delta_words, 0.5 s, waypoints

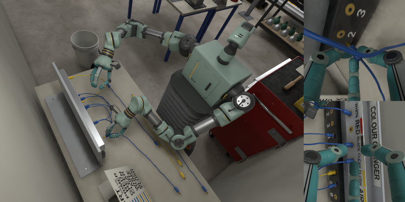R -128 737 539, -21 54 -81, -90 -43 -6, 26, tips 0 -21 147, 18 10 147, -19 11 146. L -44 928 366, -58 66 -48, -17 48 86, 10, tips 0 14 146, 9 -5 144, -13 -8 147. Base. Camera 1018, 17 83 54, 98 -20 0

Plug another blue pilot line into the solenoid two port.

R right 0 open 1t500500500i500500500m500501500 L left 10 down 4 near 8 tipaway 0 close 10t500498499i500500500m504505498 B500501500
